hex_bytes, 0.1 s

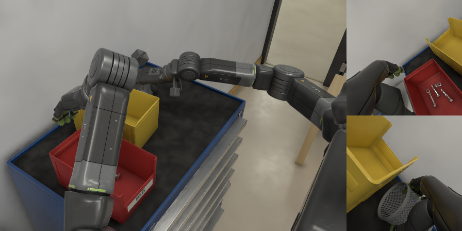R -85 720 918, -30 93 21, -94 -33 12, 72, tips 16 3 124, 21 89 125, 4 91 125, -13 92 122, -28 89 109. L -169 526 553, 0 100 0, 84 0 -54, 96, tips 15 12 123, 21 -106 124, 4 -106 125, -13 -107 122, -28 -104 102. Camera 770, 3 66 75, 100 -4 0

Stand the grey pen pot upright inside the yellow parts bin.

7DC7FE7CE7FC84983E682800800800800800800800800800800800800800800800800800800800800800000800800800800800800800800800800800800800800800
